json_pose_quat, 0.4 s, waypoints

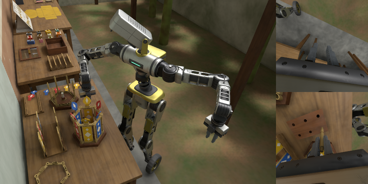R 332 -253 149, 0 0 -100, -89 45 0, 11. L 218 612 342, 0 0 -100, 26 97 0, 27. Base. Camera 1058 740 1233, -62 -46 -63, -63 77 5
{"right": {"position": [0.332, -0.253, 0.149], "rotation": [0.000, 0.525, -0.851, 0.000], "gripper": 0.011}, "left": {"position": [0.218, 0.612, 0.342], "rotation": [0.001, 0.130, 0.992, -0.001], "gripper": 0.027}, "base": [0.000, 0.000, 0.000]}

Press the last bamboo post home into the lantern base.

{"right": {"position": [0.332, -0.253, 0.157], "gripper": 0.000}}
